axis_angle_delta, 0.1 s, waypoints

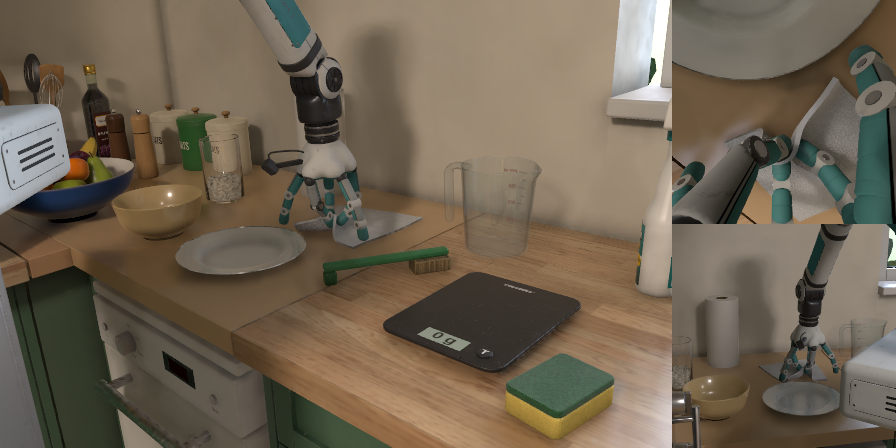R 545 -387 36, 5 -4 -100, 79 -61 7, 6, tips 0 -1 145, 89 -29 145, 12 11 144, -11 11 144, -89 -29 145. Camera -507 -408 390, 95 1 -32, -1 -100 -5

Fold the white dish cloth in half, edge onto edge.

position: 0.5 -0.4 -1.4; rotation: -0.43 -0.88 -0.20 0.1; gripper: 1.9; thumb: 0.0 3.0 -2.8; index: 0.0 0.0 0.0; middle: -1.9 -2.1 -1.8; ring: 1.7 -2.0 -1.8; little: 0.0 0.0 0.0
